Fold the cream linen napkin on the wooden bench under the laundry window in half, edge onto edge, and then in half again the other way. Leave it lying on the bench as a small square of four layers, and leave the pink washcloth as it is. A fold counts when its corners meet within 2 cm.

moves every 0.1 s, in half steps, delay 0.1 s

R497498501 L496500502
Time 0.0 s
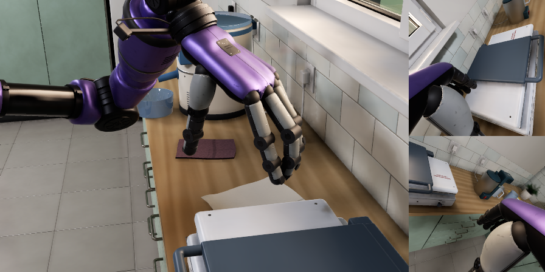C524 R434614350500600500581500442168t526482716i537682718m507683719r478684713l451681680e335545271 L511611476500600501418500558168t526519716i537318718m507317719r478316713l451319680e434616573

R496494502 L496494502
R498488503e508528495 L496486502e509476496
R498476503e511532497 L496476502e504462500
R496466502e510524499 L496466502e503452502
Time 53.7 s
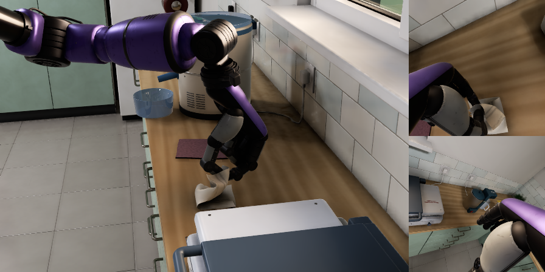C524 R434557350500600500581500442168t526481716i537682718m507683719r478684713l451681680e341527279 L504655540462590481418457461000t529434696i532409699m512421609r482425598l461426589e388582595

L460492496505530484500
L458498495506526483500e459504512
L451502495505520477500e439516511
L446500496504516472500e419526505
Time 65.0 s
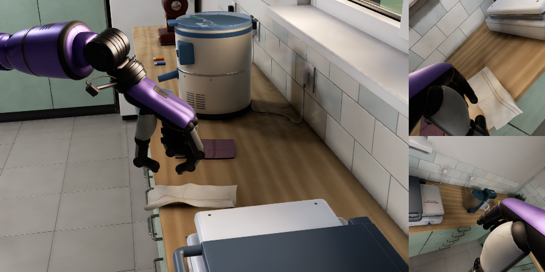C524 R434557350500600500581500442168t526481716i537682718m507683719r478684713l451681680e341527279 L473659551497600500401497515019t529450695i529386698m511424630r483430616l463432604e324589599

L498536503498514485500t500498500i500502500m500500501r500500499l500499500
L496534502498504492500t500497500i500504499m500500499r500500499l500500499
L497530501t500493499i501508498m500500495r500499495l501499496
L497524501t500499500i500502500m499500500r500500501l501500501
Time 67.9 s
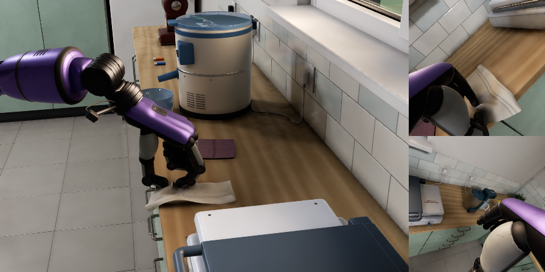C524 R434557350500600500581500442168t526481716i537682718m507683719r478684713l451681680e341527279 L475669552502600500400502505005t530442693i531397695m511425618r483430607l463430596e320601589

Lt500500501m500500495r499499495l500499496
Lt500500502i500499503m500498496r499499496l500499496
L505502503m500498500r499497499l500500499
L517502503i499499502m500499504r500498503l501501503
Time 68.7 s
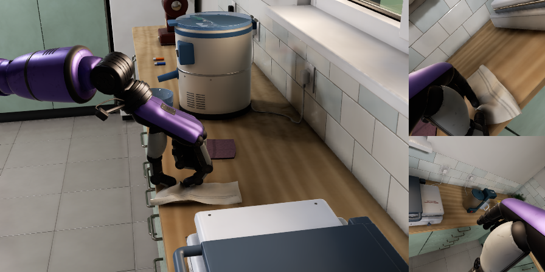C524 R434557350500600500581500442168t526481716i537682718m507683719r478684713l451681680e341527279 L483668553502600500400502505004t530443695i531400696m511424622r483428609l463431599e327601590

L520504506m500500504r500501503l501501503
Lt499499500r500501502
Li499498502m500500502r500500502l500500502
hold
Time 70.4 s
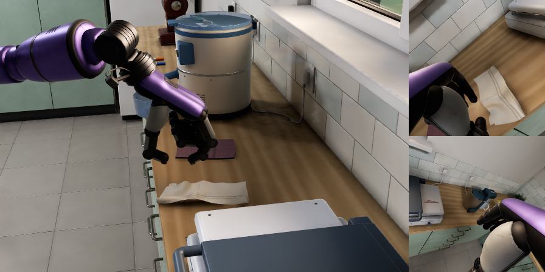C524 R434557350500600500581500442168t526481716i537682718m507683719r478684713l451681680e341527279 L476649555491600498401490488026t528455696i529381698m511424630r483429615l463432605e334598594

L490490501
L500502500500502507500
L500502500
L497500501499502502500t500502504i498495508
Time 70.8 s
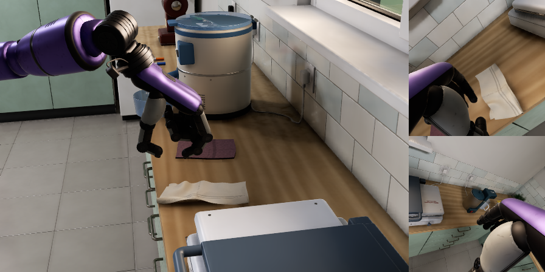C524 R434557350500600500581500442168t526481716i537682718m507683719r478684713l451681680e341527279 L475648555487599498402487487026t528455696i529381698m511424630r483429615l463432605e336597595

L503504502500504496500t499508515i498490520
L511510502500504488500t498514520i499491517
L513514501501504487500t498513515
L512514503501504484500t500507506i500496502e499512490
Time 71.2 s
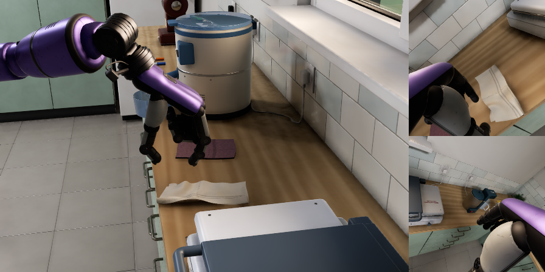C524 R434557350500600500581500442168t526481716i537682718m507683719r478684713l451681680e341527279 L477650555492600499401492490046t526469717i527370718m511424630r483429615l463432605e334598594

L512510503501504484500t500502501
L511512502501504484500t502500499
L512512503501504484500t500499500
L512514503500504481500
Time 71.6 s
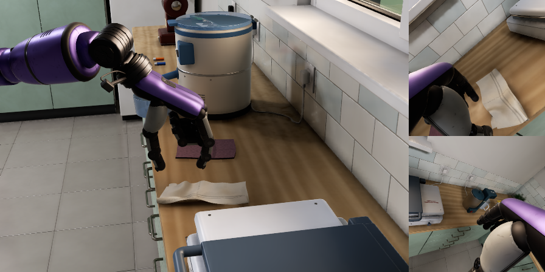C524 R434557350500600500581500442168t526481716i537682718m507683719r478684713l451681680e341527279 L481652555502600500400502494049t527470718i527367719m511424630r483429615l463432605e329600592

L512514503499504483500t499500500
L511514502501504484500
L512512503501504484500
L511512502501502484500
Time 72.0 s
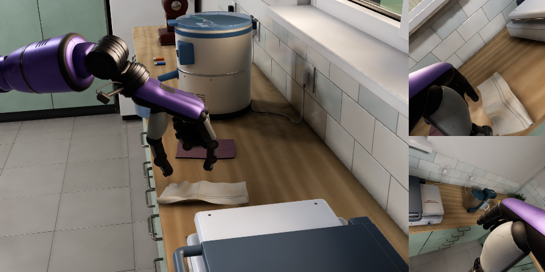C524 R434557350500600500581500442168t526481716i537682718m507683719r478684713l451681680e341527279 L485655556512599500401512497049t527470718i527366719m511424630r483429615l463432605e323603588

L506506502
L499500502499500494500
hold
L497500501
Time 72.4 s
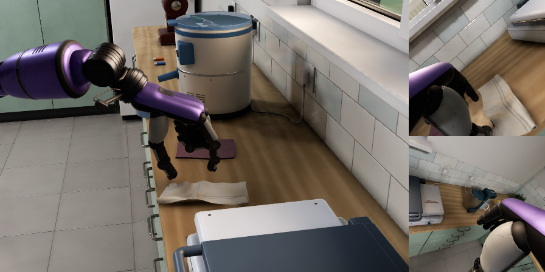C524 R434557350500600500581500442168t526481716i537682718m507683719r478684713l451681680e341527279 L487656556517599500402517498049t527470718i527366719m511424630r483429615l463432605e321604587

hold
hold
L499502502
L499502502
hold
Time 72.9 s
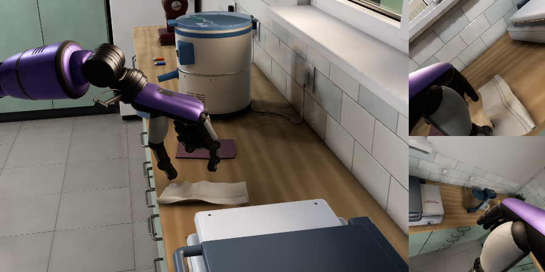C524 R434557350500600500581500442168t526481716i537682718m507683719r478684713l451681680e341527279 L487657556517598500402517498049t527470718i527366719m511424630r483429615l463432605e321604586

hold
L497500501
L496508500
L496516500
L496522500
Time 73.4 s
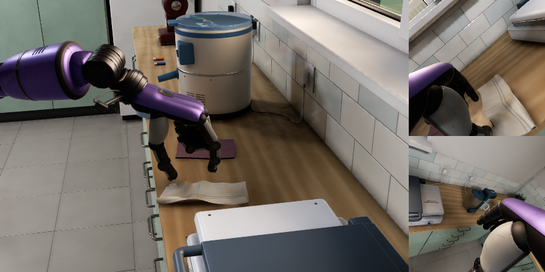C524 R434557350500600500581500442168t526481716i537682718m507683719r478684713l451681680e341527279 L487658555517599500401517498049t527470718i527366719m511424630r483429615l463432605e321605586

L496518500
L496510500
hold
hold
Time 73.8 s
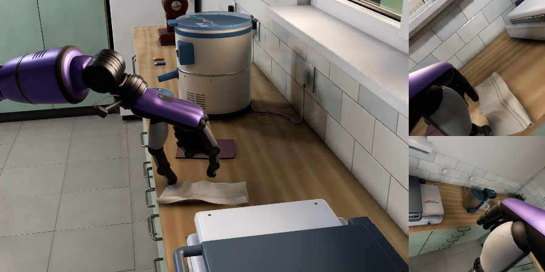C524 R434557350500600500581500442168t526481716i537682718m507683719r478684713l451681680e341527279 L486660555517599500401517498047t526469717i527366719m511424630r483429615l463432605e321605585

L492508502t501502501
L486506503
L482506503
L480506502t501506501
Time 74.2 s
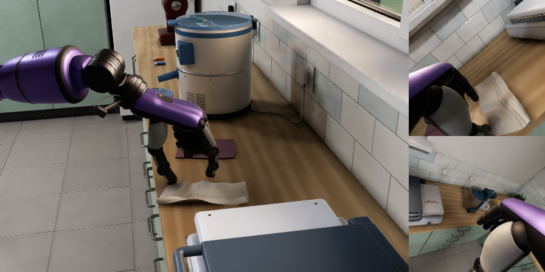C524 R434557350500600500581500442168t526481716i537682718m507683719r478684713l451681680e341527279 L485660555516599500401516498045t526466717i527366719m511424630r483429615l463432605e319605585

L478506501
L478506501t500508501
Lt500508500
Lt500509500
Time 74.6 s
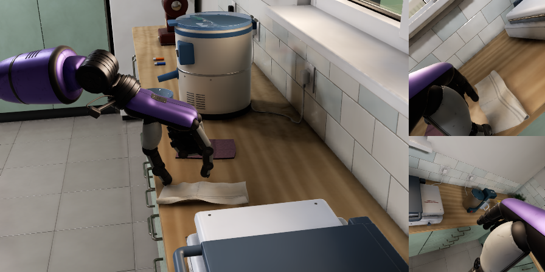C524 R434557350500600500581500442168t526481716i537682718m507683719r478684713l451681680e341527279 L482660555517599500401517498045t527466718i527366719m511424630r483429615l463432605e315605584

Lt500509500
hold
hold
L496508502501500506500t500508501
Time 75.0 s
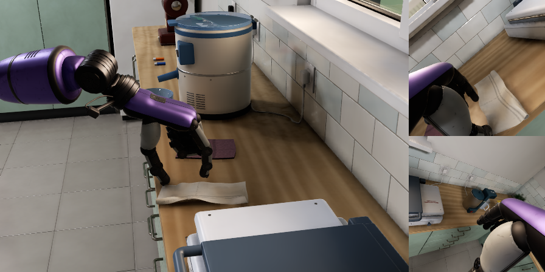C524 R434557350500600500581500442168t526481716i537682718m507683719r478684713l451681680e341527279 L482660555517599500401517498048t527469717i527366719m511424630r483429615l463432605e316605585

L501510503500500512500t499508501
L503512502499500513500
L503512502499500513500
L501512503500500512500
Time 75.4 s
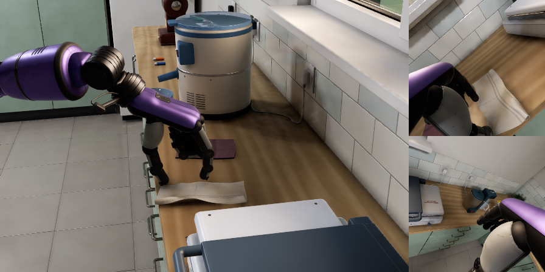C524 R434557350500600500581500442168t526481716i537682718m507683719r478684713l451681680e341527279 L482661555508600499400508498050t526471718i527366719m511424630r483429615l463432605e324602589

L498510503502500508500t499505501
hold
Lt500503501
Lt499502500
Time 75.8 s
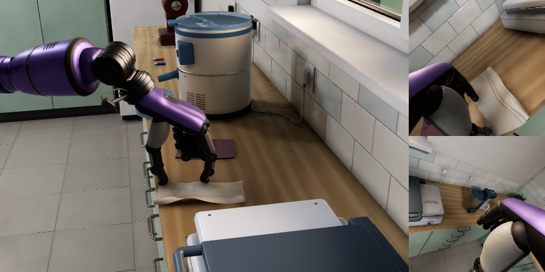C524 R434557350500600500581500442168t526481716i537682718m507683719r478684713l451681680e341527279 L482662555502600500400502497052t526473718i527366719m511424630r483429615l463432605e328601590

Lt500501500
Lt499501500
L499508502499502502500t499500500
L499510502498502506500
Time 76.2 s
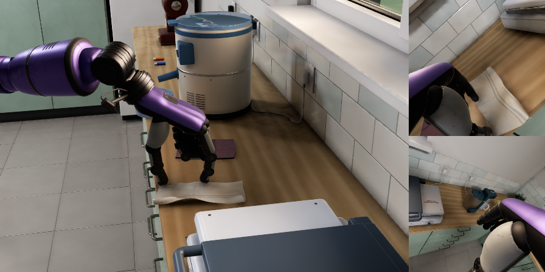C524 R434557350500600500581500442168t526481716i537682718m507683719r478684713l451681680e341527279 L482662555502600500400502498051t526473718i527366719m511424630r483429615l463432605e329601591

L498508503500500504500t500499500
L496508502
Lt500498500i499499501
hold
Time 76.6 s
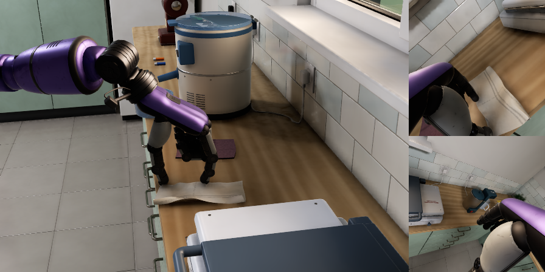C524 R434557350500600500581500442168t526481716i537682718m507683719r478684713l451681680e341527279 L482662555500600500400500498051t526472718i527367719m511424630r483429615l463432605e330601591

Lt500501499i499496501
L498508503t501504499i500493500
L501508503i500491501
L503508502500500504500t500502500
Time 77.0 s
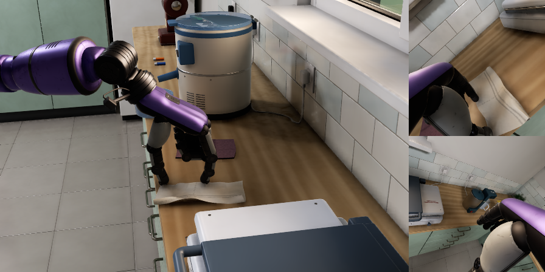C524 R434557350500600500581500442168t526481716i537682718m507683719r478684713l451681680e341527279 L482662555500600500400500498054t526474717i526365719m511424630r483429615l463432605e330601591

L503508502i500493500
Li500495500
Li500495500
hold
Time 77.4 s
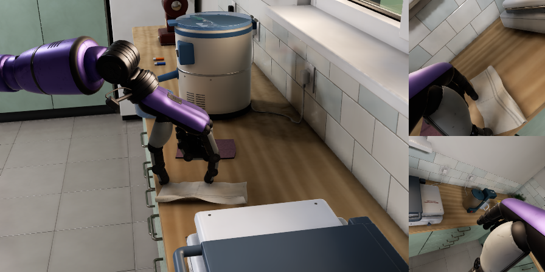C524 R434557350500600500581500442168t526481716i537682718m507683719r478684713l451681680e341527279 L483662555500600500400500498057t526475717i526360719m511424630r483429615l463432605e331601591

hold
L506508506
L514506511i500497500
L521506516i500498500
L522506518
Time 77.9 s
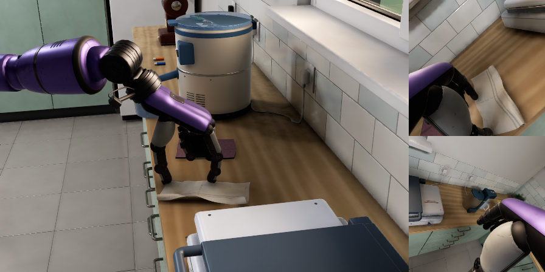C524 R434557350500600500581500442168t526481716i537682718m507683719r478684713l451681680e341527279 L486662557500600500400500498057t526475717i526360719m511424630r483429615l463432605e334600592

L515502514
L506500509i499499501
L502500504
hold
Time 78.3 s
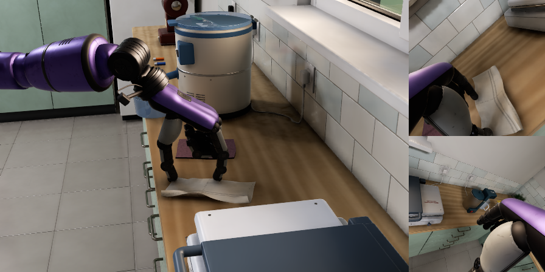C524 R434557350500600500581500442168t526481716i537682718m507683719r478684713l451681680e341527279 L489662558499600500400499498057t526475717i526360720m511424630r483429615l463432605e336600593

Li500501500
hold
L497498501500498500500t500496500i500504499
L490482494500486496500t500495500i500505499
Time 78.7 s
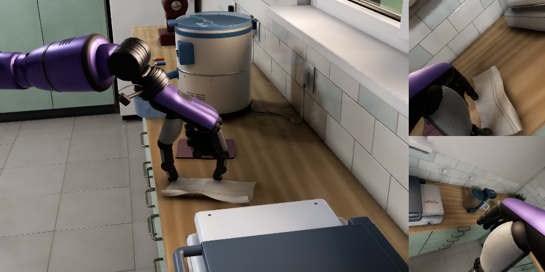C524 R434557350500600500581500442168t526481716i537682718m507683719r478684713l451681680e341527279 L489662558499600500400499498056t526474717i526361720m511424630r483429615l463432605e336600592

L484466485501474491500t500499500i500501500
L481466481503470492500t500493500i501507500m500500497r500500498l501500498
L484476480503468495500t500498500i500502500m500500499r500501500l501500500e527540465
L486486482504468498500t501493499i501508499m500500499r500500499l500500499
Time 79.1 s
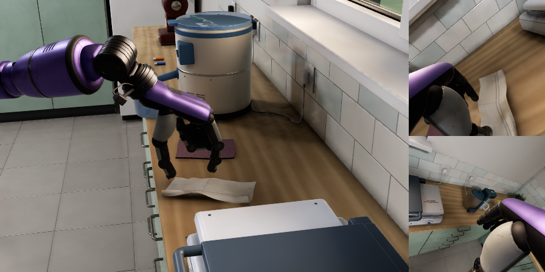C524 R434557350500600500581500442168t526481716i537682718m507683719r478684713l451681680e341527279 L486655555506600501403506476046t526468717i526368719m511424628r483429615l463432604e332608584

L488488481504470498500t500502500i500499500m500500502r500500501l500500501
L487488480504470498500
L486490482503470499500
L487492483503470499500
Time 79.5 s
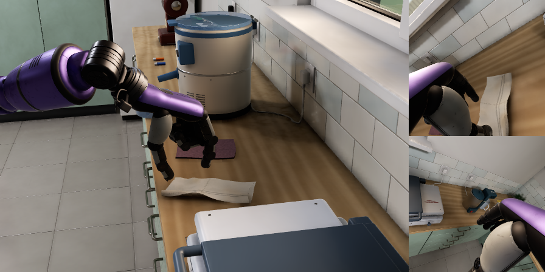C524 R434557350500600500581500442168t526481716i537682718m507683719r478684713l451681680e341527279 L483653552509599505412511453048t526470717i526367719m511424630r483429615l463432604e333617575

L489494484501470498500i500499500
L489496484503468499500e563536457
L489496484503470499500e568532460
L493498489502482501500
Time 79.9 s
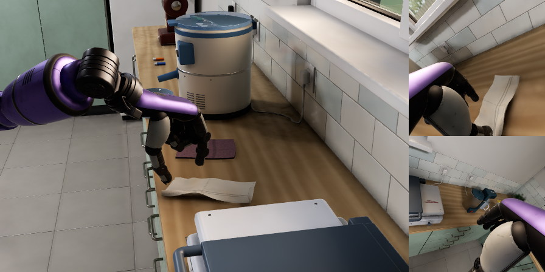C524 R434557350500600500581500442168t526481716i537682718m507683719r478684713l451681680e341527279 L481652549512599509427515434049t526470717i527366719m511424630r483429615l463432604e337624565

hold
hold
hold
L497510498497502505500
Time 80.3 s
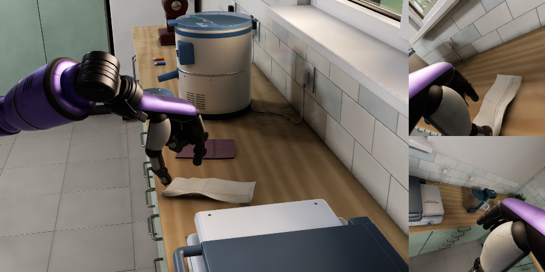C524 R434557350500600500581500442168t526481716i537682718m507683719r478684713l451681680e341527279 L481652548510599509428514432049t526470717i527366719m511424630r483429615l463432604e339625565

L496522495493500507500
L497526498493500507500
L498520503494500506500
L498516511
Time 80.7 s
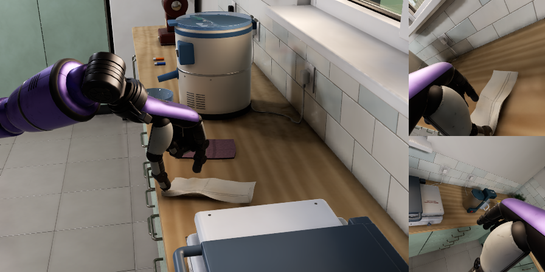C524 R434557350500600500581500442168t526481716i537682718m507683719r478684713l451681680e341527279 L481657547505600505427507432049t526470717i527366719m511424630r483429615l463432604e341626563

L499512516
L501512517
L502512515
L499514509
